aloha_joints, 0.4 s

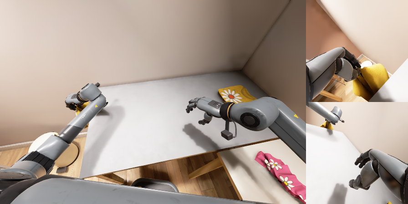R joints -6 65 -1 131 -108 52 173, 422 -152 965, 15 14 -98, 73 66 20, 52, tips 17 12 123, 27 81 125, 6 81 124, -16 82 121. L joints 10 40 -18 90 -10 -102 103, 506 515 837, 0 29 -96, 2 -96 -29, 0, tips 16 -42 121, 24 -57 123, 6 -59 124, -13 -55 121. Torso joints 658. Base. Camera 126 8 1407, 62 7 -78, 11 -99 0
[0.170, 0.705, -0.317, 1.569, -0.182, -1.786, 1.804, 0.00, 0.016, -0.042, 0.121, 0.024, -0.057, 0.123, 0.006, -0.059, 0.124, -0.013, -0.055, 0.121, -0.103, 1.135, -0.025, 2.288, -1.885, 0.913, 3.011, 0.54, 0.017, 0.012, 0.123, 0.027, 0.081, 0.125, 0.006, 0.081, 0.124, -0.016, 0.082, 0.121, 0.658, 0.000, 0.000, 0.000]

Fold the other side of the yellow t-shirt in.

[0.228, 0.638, -0.354, 1.521, -0.213, -1.852, 1.848, 0.00, 0.018, -0.049, 0.118, 0.024, -0.051, 0.121, 0.006, -0.056, 0.123, -0.013, -0.055, 0.121, -0.104, 1.135, -0.024, 2.289, -1.884, 0.912, 3.011, 0.54, 0.017, 0.012, 0.123, 0.027, 0.081, 0.125, 0.006, 0.080, 0.125, -0.016, 0.081, 0.121, 0.658, 0.000, 0.000, 0.000]
